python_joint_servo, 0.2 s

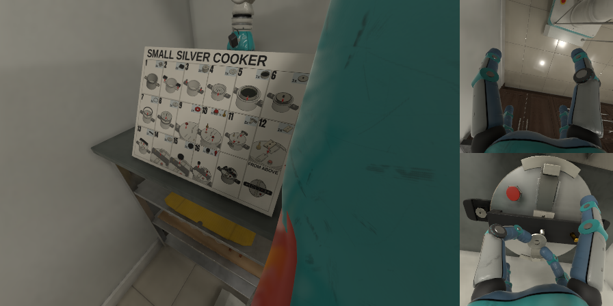R joints 24 94 -32 92 95 -81 39, 376 -585 172, 0 0 -100, 85 -53 0, 23, tips 0 -19 111, 83 0 118, 0 17 111, -83 0 119. L joints 61 81 -70 139 -98 79 -48, 302 298 149, 0 0 -100, -50 -87 0, 126, tips 0 73 123, 73 0 123, 0 -73 123, -73 0 123. Torso joints 506. Base. Head -60 38. Camera 119 -75 292, 39 -68 -62, -87 -50 0
right.servo_j([0.425, 1.642, -0.552, 1.603, 1.658, -1.413, 0.673])
right.gripper.move(0.023)
right.move_thumb(0.000, -0.019, 0.111)
right.move_index(0.083, 0.000, 0.118)
right.move_middle(0.000, 0.017, 0.111)
right.move_ring(-0.083, 0.000, 0.119)
left.servo_j([1.068, 1.414, -1.225, 2.424, -1.716, 1.372, -0.835])
left.gripper.move(0.126)
left.move_thumb(0.000, 0.073, 0.123)
left.move_index(0.073, 0.000, 0.123)
left.move_middle(0.000, -0.073, 0.123)
left.move_ring(-0.073, 0.000, 0.123)
torso.move(0.506)
base.move(0.000, 0.000, 0.000)
head.move(-1.046, 0.662)

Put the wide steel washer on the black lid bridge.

right.servo_j([0.442, 1.619, -0.558, 1.591, 1.640, -1.423, 0.685])
right.gripper.move(0.008)
right.move_thumb(0.000, -0.016, 0.109)
right.move_middle(0.000, 0.014, 0.108)
head.move(-1.044, 0.663)
